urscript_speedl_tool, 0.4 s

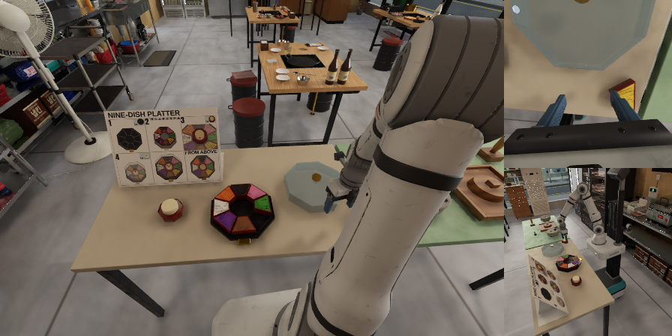R 284 591 417, 0 100 0, 96 0 26, 74. Base. Camera 1486, 0 70 71, 100 0 0

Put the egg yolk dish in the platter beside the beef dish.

speedl(in_tool([-0.076, 0.153, 0.012, 0.01, 0.01, -0.11]), a=5)
rq_move(83)
set_base([0.000, 0.000, 0.000])
